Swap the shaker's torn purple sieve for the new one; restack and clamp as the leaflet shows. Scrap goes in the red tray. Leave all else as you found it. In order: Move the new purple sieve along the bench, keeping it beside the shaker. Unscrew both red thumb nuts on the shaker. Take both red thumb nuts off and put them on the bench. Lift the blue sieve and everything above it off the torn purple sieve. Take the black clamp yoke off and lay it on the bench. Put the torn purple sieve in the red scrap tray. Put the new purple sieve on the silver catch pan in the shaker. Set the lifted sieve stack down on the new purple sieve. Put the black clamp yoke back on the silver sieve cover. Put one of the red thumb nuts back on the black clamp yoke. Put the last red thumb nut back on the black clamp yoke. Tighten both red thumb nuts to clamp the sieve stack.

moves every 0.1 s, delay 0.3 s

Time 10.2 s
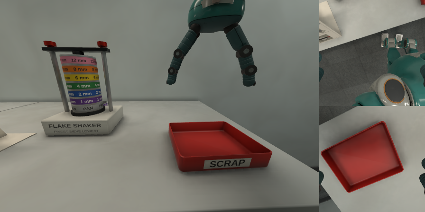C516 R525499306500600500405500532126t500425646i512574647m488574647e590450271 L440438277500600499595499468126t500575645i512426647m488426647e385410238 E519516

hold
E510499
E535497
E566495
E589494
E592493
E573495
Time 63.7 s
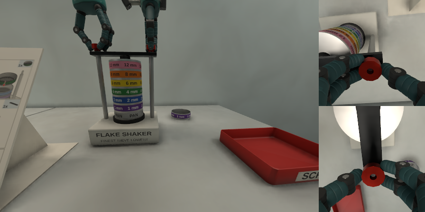C514 R494473343500600500486500599020t500481645i512519646m488518646e557425305 L452472339500600500400500500020t500519645i512482647m488482647e423431272 E484514

R501499501500447500500e500505503 L500499500499447499500e501495498
R500498501500446500500 L500499500499446499500
R500498501500447500500 L500499500499446499500
R500498501500447500500e500504502 L500499501500446499500e502494497
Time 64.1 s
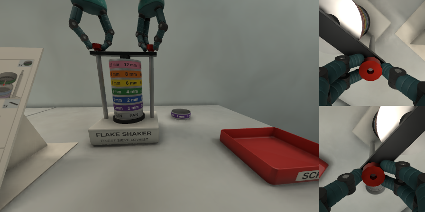C514 R495473344500600500414500551020t500481645i512519646m488518646e558429307 L452472339500600500438500422020t500519645i512482647m488482646e424429271 E484514

R500498501500446500500 L500499501500447499500
R501498501500446500500 L500499500499447499500
R500498501500446500500e499504502 L500499501499446499500e505493499
R500498501500447500500 L500499501499447500500
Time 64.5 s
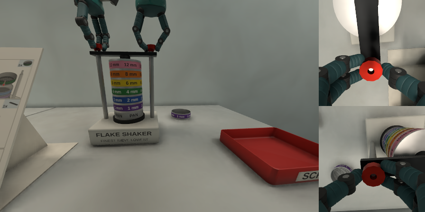C514 R495472344500600500401500485020t500481645i512519646m488518646e557431308 L452472339500600500502500400020t500519645i512483646m488482646e425427270 E484514

R500498501500446500500 L500499501499446500500
R500498501500447500500e499502501 L500499501499447499500e504495497
R500498501500447500500 L500499501500447499500
R501497501500447500500 L500499501500447499500
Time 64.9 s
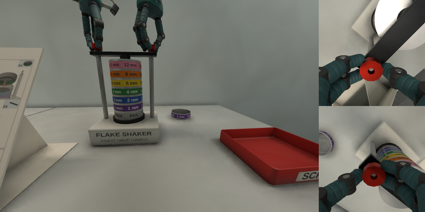C514 R494473344500600500442500418020t500482645i512520646m488519647e557433309 L452473339500600500573500431020t500520645i512483646m488482646e426425270 E484514

R501498501500447500500e500502501 L500499501499447499500e506494498
R501498500501446500500 L500499501499446499500
R501497500501450500500 L500499502499450500500
R501497501500469500500 L500499501499469500500
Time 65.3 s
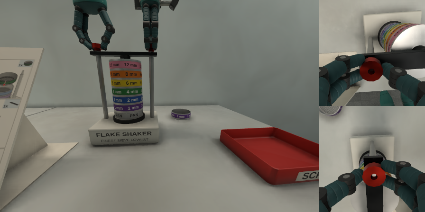C514 R494473344500600499517499402020t500482645i512520646m488519647e556435310 L452472339500600500600500504020t500520645i512483646m488482646e428423269 E484514

R502498501500488500500 L501499501500488500500
hold
hold
R502498501500501500500t500513495i500490497m500488496 Lt500486495i500510497m500511497
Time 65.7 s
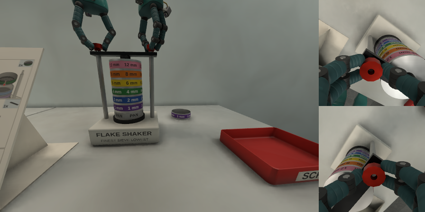C514 R494472344500600500568500427020t500482645i512519646m488519647e556437310 L452472339500600500582500558020t500520645i512483646m488482646e430421269 E484514

R502498501500504500500t500504499i500496499m500496499 L501499501500504500500t500495498i500504499m500504499
R502498502500513500500t500499500i500501500m500501500 L501499501501513500500t500501500i500499500m500499500
R502498502500524500500t500498500i500502500m500502500e501496499 L500499501501524500500t500502500i500498500m500498500
R501499501500538500500t500497500i500504500m500503500 L500500500501538500500t500503500i500498499m500497499
R500500500500548500500t500497500i500504500m500502500e501494498 L501500500501548501500t500504500i500497499m500497499e497503501
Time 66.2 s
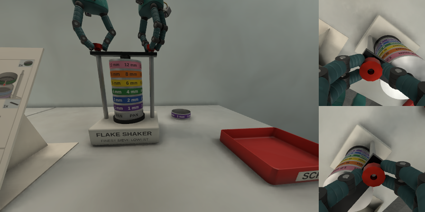C514 R494472344500600500566500425022t500480646i512520646m488520647e556437310 L452472339500600500583500555021t500520645i512482647m488481647e429422269 E484514

R500501500500553499500i500502500m500502500 L501501499501553501500
R501500500500554500500 L500500499501554501500t500501500i500497500m500498500
R501501499500554500500e502495498 L499500499501554501500t500501500i500497500e496504501
R501501499499553500500t500498500m500500499 L499500499501553501500
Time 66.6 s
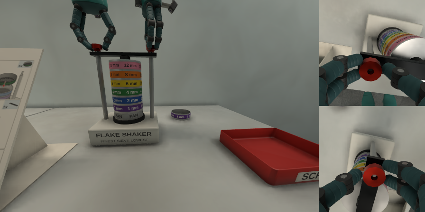C514 R494472345500600500522500403028t500478646i512523646m488523647e556436310 L452472339500600500600500509027t500523645i512480646m488478646e428423269 E484514

R501499499500554500500i500501500 L500500499501554501500
R501499500500554500500e501494497 L499500499501554501500e497503502
R500500499500554500500 L499500499501553501500
R500500499500553500500 L499499500501553501500
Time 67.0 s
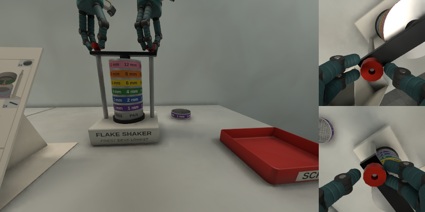C514 R495472344500600500446500416030t500476646i512523646m488524647e557433309 L452472339500600500576500435032t500525645i512476646m488477646e426424269 E484514

R500500499500553500500e501494497 L500501500501554501500m500499501
R500500499500554500500 L500500500501554501500
R499500499500554500500 L499499500501553501500e499503501
R499500499500553500500 L499500501501553501500
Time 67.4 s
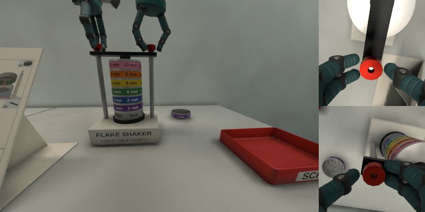C514 R495472344500600500402500480032t500475646i512524646m488524646e557432308 L452472339500600500507500400032t500525645i512476646m488476646e424427270 E484514

R499500499500554500500e499492496 L500500500501554501500
R500501499500554500500 L499501500501553501500
R499500499500554501500 L499499501501553501500e500503501
R499500500500554501500 L500500501501554501500
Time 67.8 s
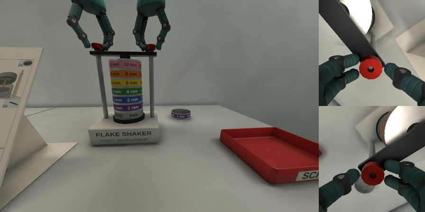C514 R495472344501600500423500564032t500475646i512524646m488524646e557428307 L452472339500600500426500433033t500525645i512476646m488475647e424429271 E484514

R499499500500553500500e497492496 L501500501501554501500
R499500500500554500500 L500501501500554501500
R499500500500554500500 L500500501501554501500e502502502
R500500500500554500500e498491495 L501500500501554500500
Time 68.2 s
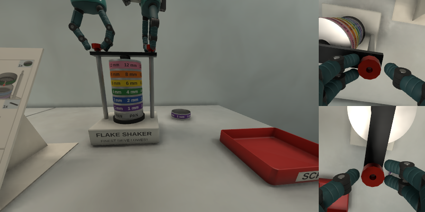C514 R494473343500600500483500598032t500475646i512524646m488524646e557426305 L452472339500600500400500495033t500525645i512476646m488475647e423431272 E484514

R500500500500553500500 L501499500501553500500
R499499500500554500500 L501500500501554501500
R499501501500554500500e497493495 L501501500501554501500
R500500501500549500500 L501500501501550500500
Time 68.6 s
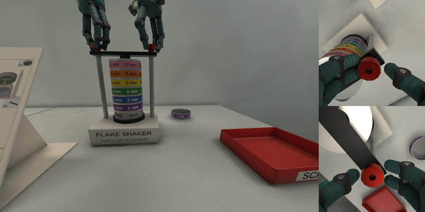C514 R494473343500600500558500581032t500475646i512524646m488524646e556423304 L452472340500600500427500569033t500525645i512476646m488475647e424432273 E484514

R500500500500531500500 L500500500501531500500
R500500500500512500500 L500500500501511500500
hold
L500499500500500500500
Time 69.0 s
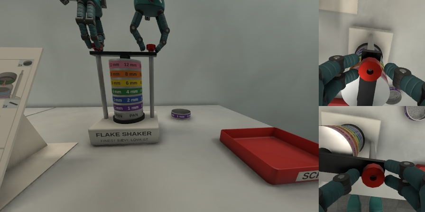C514 R494473344500600500599500517032t500475646i512524646m488524646e555420302 L452472340500600500497500600033t500525645i512476646m488475647e424434274 E484514

hold
Rt500505500i500496500m500496500 Lt500497501i500503501m500505500
R500500500500499500500m500495500 L500500500t500496501i500504501m500506500
Rt500505500i500496500 L500500500500499500500t500495500i500504500
R500500500500499500500t500505500i500496500m500495500 L500500500500498500500t500494500i500506500m500506500
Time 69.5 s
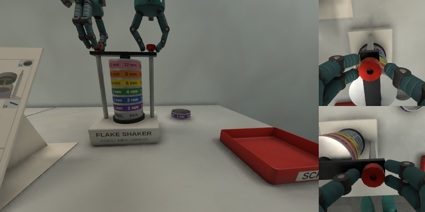C514 R494473344500600500600500507032t500475646i512524646m488524646e555420302 L452472340500600500507500600033t500525645i512476646m488475647e424434274 E484514

R500500500500498500500t500501500i500495500m500500501 L500500500500498500500t500494500i500506500m500501500
R500500500500498500500t500504498i500498499m500498499 L500500500500498500500t500499500i500502500m500500499
R500500500500497500500t500511495i500493497m500492497 L500500500500497500500t500492497i500505498m500508497e501497499
R500500500500488500500t500518493i500488496m500487495 L500501500500488500500t500486494i500510496m500514496e500496499
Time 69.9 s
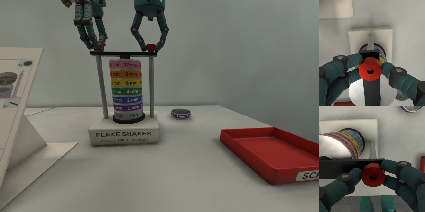C514 R494473344500600500600500508024t500480646i512520647m488520647e555420302 L452472340500600500505500600023t500520646i512480647m488480648e424434274 E484514

R500500500500476500500i500488496 L499500500499477500500t500486494m500513496
R501499500500463500500i500488496 L499500500499463500500t500486494i500511496
R501499499500453500500m500487496e503505503 L499500500499452500500
R501499499500448500500t500517493i500487496 L499499500499448499500e501495499
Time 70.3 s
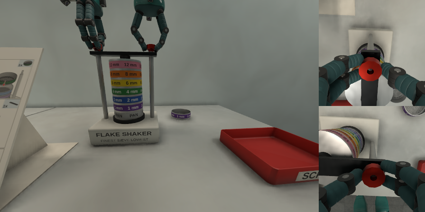C514 R494473344500600500596500527021t500481645i512519646m488519646e555421302 L452472340500600500486500599020t500519646i512481647m488481647e424434273 E484514

R501499500500447500500t500518492i500487495m500486495 L499499500499447499500
R501499500500446500500e503506503 L499499500499446500500t500485494i500512496m500514495
R502498500500447500500 L499499500499447500500t500483493i500514495m500516495
R502498501500447500500 L500499500499447499500t500481492i500515494m500517494e501493497
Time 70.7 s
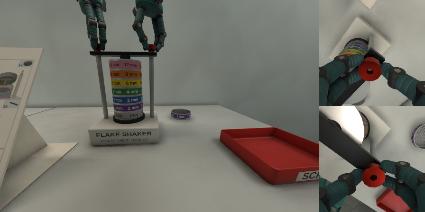C514 R494472343500600500553500585020t500481645i512519646m488519646e556423304 L452472340500600500423500564020t500518645i512481647m488481647e424432273 E484514

R501498501500446500500 L500499500499447499500
R501498501500447500500 L500498500499447500500
R501498501500446500500e501503501 L500498500499446500500
R501498502500447500500 L500498500500446499500
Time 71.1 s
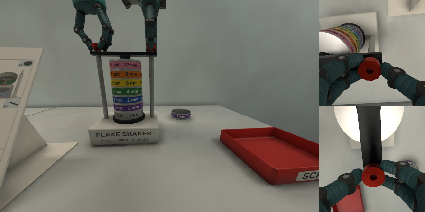C514 R494473343500600500476500597020t500481645i512519646m488519646e557426306 L452472339500600499400500490020t500518645i512481647m488481647e424430272 E484514

R501497502500447500500 L500498500500447499500e500493497
R501497502500447500500 L500498501499446499500
R501497502500446500500 L500498501499446499500
R500497502500447500500 L500498501499447499500e503494497
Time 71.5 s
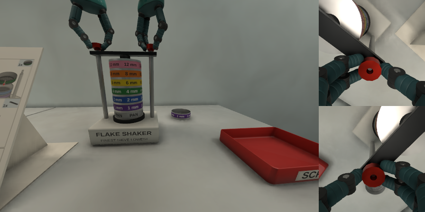C514 R495472344500600500414500551020t500481645i512519646m488519646e557429307 L452472339500600500437500422020t500518645i512481647m488481647e424429271 E484514

R500497502500446500500e499504501 L500498501499446499500
R500497502500447501500 L500498501499446500500
R500496502500447501500 L500497502500446500500
R500496502501446500500e499501501 L500497502500446499500e504493498
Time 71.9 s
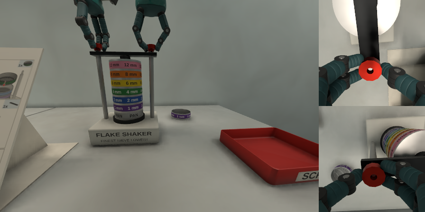C514 R495472344501600500401500484020t500481645i512519646m488519646e557431308 L452472339500600499502499400020t500518645i512482646m488482647e425427270 E484514

R499496501501446500500e497499500 L500497501500446499500
R499496501501446500500e498500500 L500497501499447499500
R499496501500446500500 L500499502499447499500
R499500500500447500500 L500501502499447499500
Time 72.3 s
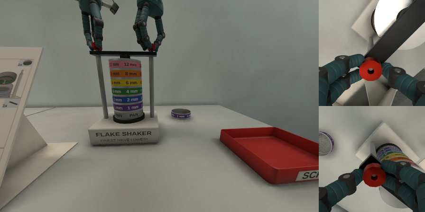C514 R495472344500600500442500419020t500482645i512520646m488519646e557433309 L453472339500600500573500432020t500519646i512482646m488482647e426425270 E484514

R499501500500447500500 L500500501499447499500e505494498
R500500500500447500500 L500499501499447500500
R500499500500450500500e499503502 L500499501499450500500
R500500500500469500500 L500499501500469500500
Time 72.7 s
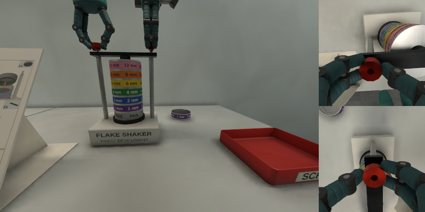C514 R494471345500600500527500404020t500482645i512519646m488519646e556435310 L452472339500600500599500514020t500519646i512482646m488482647e429423269 E484514

R500500500500488500500 L500499501
L500500501500498500500
hold
hold
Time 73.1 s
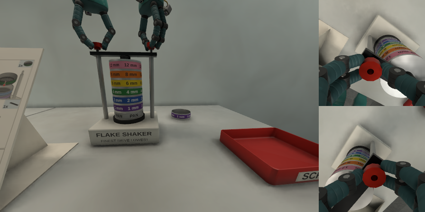C514 R494471344500600500568500427020t500482645i512519646m488519646e556436310 L452471339500600500582500558020t500519645i512482646m488482647e430421269 E484514

R501493500t500517493i500486495m500484494 L500491500
R501485500 L501483500500502500500
R503481498500501500500 L503481496501506500500
R506484494500502500500e504490496 L506485490500512500500
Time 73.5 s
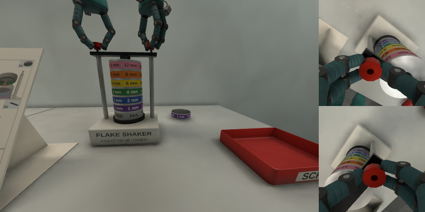C514 R494471344500600500569500427020t500482645i512519646m488519646e556437310 L452471340500600500581500559020t500519645i512482646m488482647e430422269 E484514

R515490488500505500500e521486494 L510490480500524500500e489485486
R524496481500507500500e534488494 L515496471501535501500e481481481
R532498475500509500500e543493494 L520498464501542501500e478482479
R535501472500511500500e545498493 L521500462500545500500e479488482
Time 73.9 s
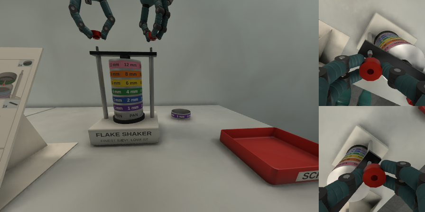C514 R497464342500600500566500425020t500482645i512519646m488519646e558431308 L455464335500600500591500542020t500519645i512482646m488482647e430417266 E484514

R536502472500511500500e544500491 L520499462500546500500e481491484
R535507473499511500500e542502489 L520499462501546500500e482494486
R528518477499511500500 L521499462501545500500e486496489
R522530482499511499500 L520500462500546500500e488499492
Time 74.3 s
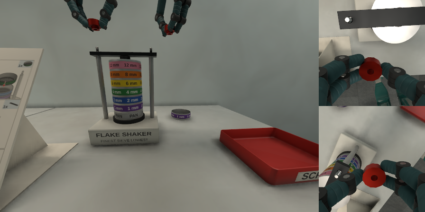C514 R512464331500600501554501416020t500482645i512519646m488519646e577430305 L463464319500600500597500477020t500519645i512482646m488482647e420411257 E484514

R513539489499510499500 L518507466500546501500e489503496
R505544496499509500500 L515517471500545501500e489507501
R501545499499508500500 L510532481500542500500e489514507
R501546499500508500500 L506545489500540500500e489521512
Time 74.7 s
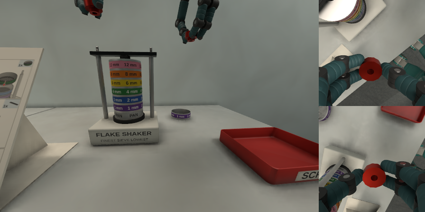C514 R521476323500600500540500408020t500482645i512519646m488519646e591433302 L471465303499600501561501421020t500519645i512482646m488482647e415410254 E484514

R501546498500508500500e506522505 L503553494500538500500e490527516
R501544499500508500500e505521505 L503552496501536500500e492526515
R501545499500507500500e504519504 L502553497501535500500e494528516
R501545498500507501500e504517503 L501553496500535501500e496528516
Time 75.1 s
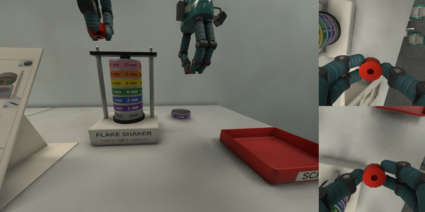C514 R522496322501600500528500404020t500482645i512519646m488519646e594441303 L474483297500600500504500400020t500519645i512482646m488482647e410418258 E484514

R501546498500508501500 L501554496501535501500e496529515
R502546498500508500500 L502554496501535500500e498531515
R502544498500508500500e500511503 L502554496501536500500e500531514
R501542498500507500500e499520504 L501552496501535501500e501532514
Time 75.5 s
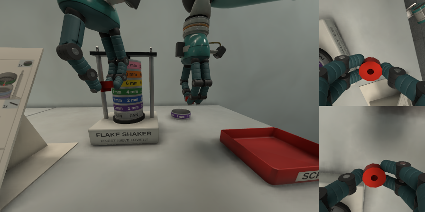C514 R522513321500600500519500402020t500482645i512519646m488519646e595447305 L475503296499600500459500409020t500519645i512482646m488482647e408428263 E484514

R500534499500505500500e499520504 L501549496501533501500e503529512
R501528499500504500500 L501545497500529500500e504527510
R501518500 L501533498501520500500
R500513500 L500523498501511500500
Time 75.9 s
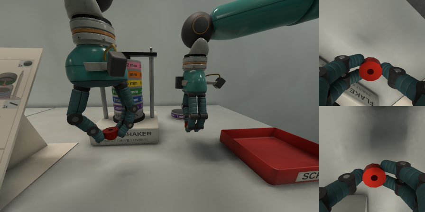C514 R523533320500600499508499400020t500482645i512519646m488519646e594457307 L475528294500600500415500447020t500519645i512482646m488482647e409444271 E484514

R500512500500501500500t500516494 L500517499500505500500
R500511500 L500514500
R500510500 L500512500
R500509500 L500511500
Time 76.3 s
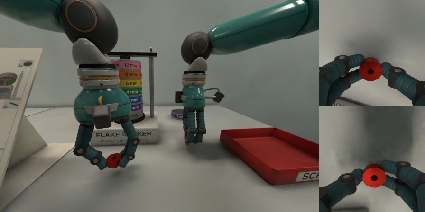C514 R523540320500600500505500400020t500482645i512519646m488519646e593460308 L476540293500600500406500466020t500519645i512482646m488482647e410451273 E484514

R500506500 L500507500
hold
hold
R500502500
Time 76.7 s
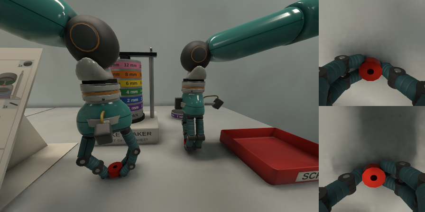C514 R523544320500600500505500400020t500482645i512519646m488519646e593462308 L476544293500600500406500466019t500519645i512482646m488482647e410454274 E484514

R500503500
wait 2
Rt500509497i500493498m500492497 L500501500t500490497i500507498m500508498
R500502500t500501500i500499500m500499500 Lt500500501i500501500m500501500
R500501500t500498500i500501500m500502500 L500500500t500502500i500499500m500499500
R500499500t500497500i500502500m500502500 L499498500t500503500i500498500m500498500
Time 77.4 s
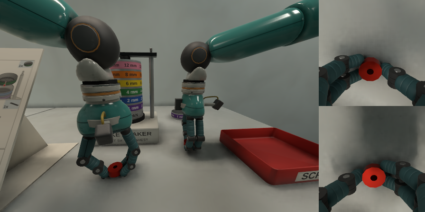C514 R523544320500600500505500400020t500482645i512519646m488519646e593463308 L476544293500600500406500466020t500519645i512482646m488482647e410454274 E484514

R500490500t500496500i500503500m500503500 L499490500t500504499i500497499m500497499
R500477501t500491500i500508500m500508500 L500478501501500500500t500508499i500492499m500492499
R500462502t500490500i500509500m500508500 L500466504505503501500t500515500i500484500m500485499e499475494
R499453502t500493500i500506500 L500460510511506502500t500521500i500478500m500478500
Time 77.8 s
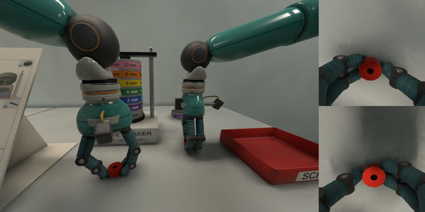C514 R523542320500600500505500400026t500478645i512522646m488522646e593462308 L476542293500600500406500466026t500522646i512479646m488479647e410453273 E484514

R497449505 L499461518520510504500t500525500i500474500m500475500
R495448509e497476497 L499466525528513506500t500527500i500473500m500473500
R493448511e494476498 L499469528531514507500t500520500i500478500m500478500
R493448511e491479499 L498473527529512506500t500514500i500487500
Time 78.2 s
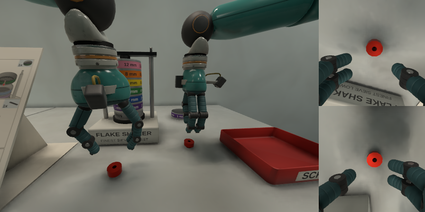C514 R523523322500600500505500400043t500469645i512530646m488529646e594453306 L475527298498599517403502474068t500543646i512458647m488458647e409442270 E484514

R493449511e490480500 L498481523524509505500
R493449511 L498489520520505504500
R494449511 L499495518518502502500
R494448511 L499497518518500501500
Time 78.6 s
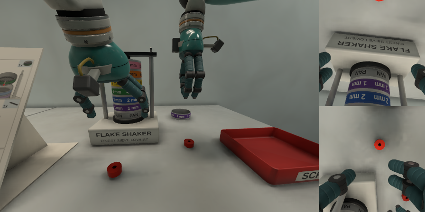C514 R520504326500600500505500400043t500469645i512530646m488530646e592446306 L475516309497585553400501492110t500564646i512437647m488437647e409435268 E484514

R493448511 L498499518518500501500t500499500
R492450512e480480499 L498499518517500501500
R485453512e473478499 L498499516515500501500
R475461512e464477499 L500498514513500501500
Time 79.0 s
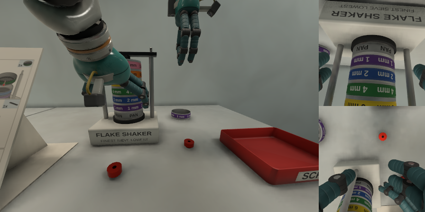C514 R517478331500600500504500400043t500469645i512530646m488530646e585436305 L474513319496565576400500495112t500566646i512436647m488436647e411439270 E484514

R462477511e456481500 L500500508508500501500
R452492510e450490502
R447501509e447498502 L499500500501500500500
R447504508e445502500 L499500500
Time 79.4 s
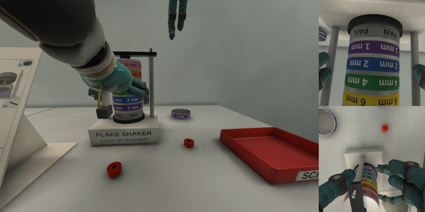C514 R506462336500600499504499400043t500469645i512530646m488530646e569427305 L474512325496550586400500495111t500565646i512436647m488436647e412444273 E484514

R450505508e445503496
R454504507e447504492
R465503506
R478501504
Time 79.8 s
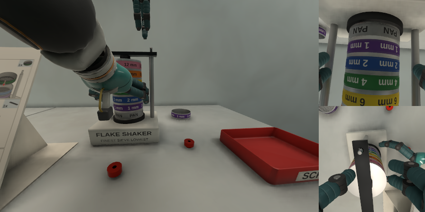C514 R484463340500600499504499400043t500469645i512530646m488530646e545427305 L474512325496549587400500495111t500565646i512436647m488436647e412444273 E484514

R490501502
hold
hold
hold
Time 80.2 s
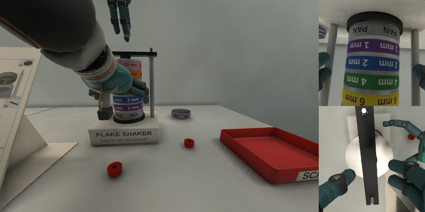C514 R473464341500600499504499400043t500469645i512530646m488530646e532429302 L474512325496550587400500495111t500565646i512436647m488436647e413444273 E484514

R499510502500499500500 L498502510500499500500
R499520503500498500500 L497503519500498500500e502499501
R499523504 L497502524
R500521503 L498500524
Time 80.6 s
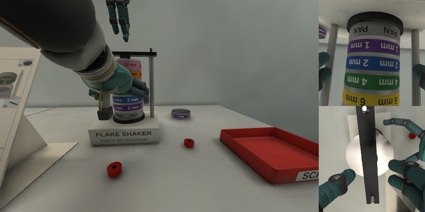C514 R473465342500600500505500400043t500469645i512530646m488530646e532429302 L474512326495549587400500495111t500565646i512436647m488436647e412444273 E484514

R500520501 L498501521
R500514500 L499499517
R500507500 L500499510
R500503500
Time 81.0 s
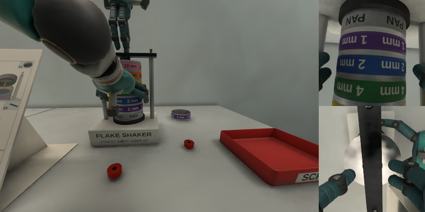C514 R473475343500600500506500400043t500469645i512530646m488530646e535434305 L473513336494550587400500493111t500565646i512436647m488436647e413445273 E484514

hold
hold
Rt500505500i500495500m500495500 Lt500495500i500504500m500504500
hold
Li500504500
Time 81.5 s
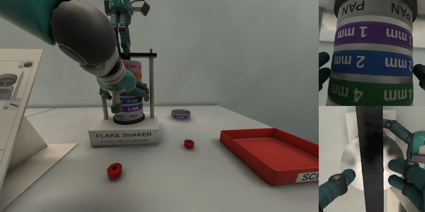C514 R473477343500600500506500400043t500469645i512530646m488530646e535435306 L473513339494550587400500494111t500565646i512436647m488436647e414446273 E484514

Rt500505500i500496500m500495500 Lt500498500i500504500m500504500
Ri500496500 Li500504500
Rt500504500i500496500m500496500 Lt500498500i500504500m500504500
Rt500504500i500496500m500496500 Lt500497500i500505500m500504500
